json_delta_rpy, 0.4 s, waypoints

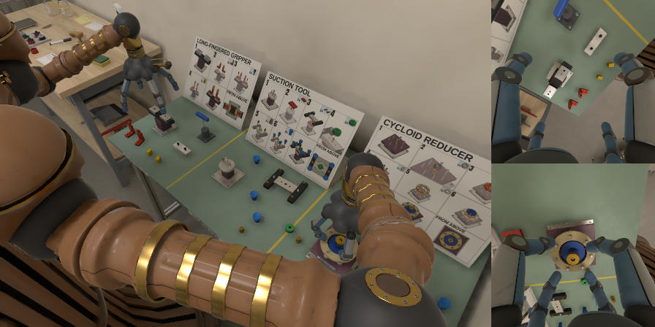R 625 -406 112, 0 -1 -100, -73 68 0, 87, tips 0 -59 179, 47 0 179, 0 48 179, -49 0 179. L 449 446 214, 0 0 -100, 0 -100 0, 195, tips 0 110 179, 110 0 179, 0 -110 179, -110 0 179. Base. Camera 184 -621 900, 37 57 -73, 81 -59 -6

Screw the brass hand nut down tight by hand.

{"right": {"position": {"x": 0.4, "y": 0.0, "z": 0.3}, "rotation": {"roll": 0.0, "pitch": 0.3, "yaw": 44.2}, "grip": 0.25, "thumb": {"thumb_x": 0.0, "thumb_y": 21.6, "thumb_z": -0.5}, "index": {"index_x": -16.7, "index_y": 0.0, "index_z": 0.1}, "middle": {"middle_x": 0.0, "middle_y": -19.5, "middle_z": -0.4}, "ring": {"ring_x": 21.1, "ring_y": 0.0, "ring_z": -0.4}}, "left": {"position": {"x": 0.2, "y": -0.1, "z": 0.1}, "rotation": {"roll": -0.1, "pitch": 0.0, "yaw": 0.0}}, "base": {"forward": 0.0, "left": 0.1, "turn_left": 0.0}}
